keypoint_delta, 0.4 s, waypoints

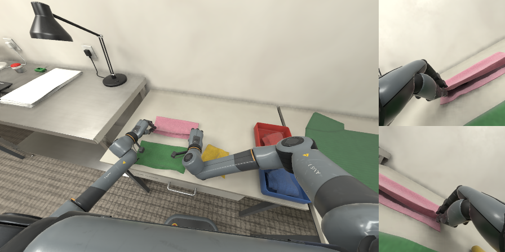R 23 591 426, 1 79 61, 23 -60 77, 0, tips 16 39 124, 24 49 125, 6 47 124, -14 43 57. L -213 590 478, 35 76 54, -19 63 -76, 0, tips 15 -39 125, 24 -50 125, 6 -48 125, -14 -43 56. Base. Head 6 50. Camera 1422, 0 77 64, 100 0 0

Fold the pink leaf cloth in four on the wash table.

R498501499501500500501500500t503523491i499488495m500492496r500500500 L500502497499500502499499502t503477491i499511496m500510494r500500500 B500500500
